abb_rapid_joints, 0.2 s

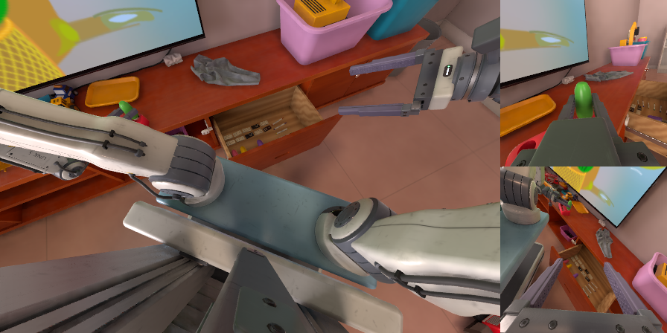R joints 23 -8 134 55 80 34, 539 -80 556, 13 82 -56, 96 4 28, 80. L joints 103 57 110 70 89 -167, 432 546 355, 99 -10 -10, -10 -99 0, 31. Torso joints 210. Camera 212 20 818, 34 13 -93, 35 -94 0
T_ROB_R: MoveAbsJ [22.6,-8.1,133.9,55.0,80.4,33.5], vmax, fine, tool0;
T_ROB_R: g_MoveTo 80.0;
T_ROB_L: MoveAbsJ [102.9,56.6,110.0,70.3,88.9,-167.5], vmax, fine, tool0;
T_ROB_L: g_MoveTo 30.9;
Set_torso [209.7];

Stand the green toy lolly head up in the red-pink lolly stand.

T_ROB_L: g_MoveTo 54.9;
